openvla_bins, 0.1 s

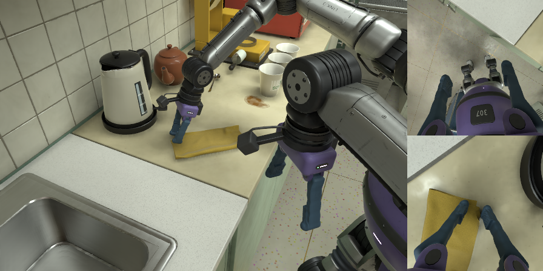R -83 -2 972, -31 82 47, -28 -55 79, 28. L 143 96 520, 0 78 62, -31 -59 74, 100. Camera 623, 0 -78 -62

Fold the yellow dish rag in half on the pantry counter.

128 128 128 128 128 128 45 128 128 128 128 128 128 255
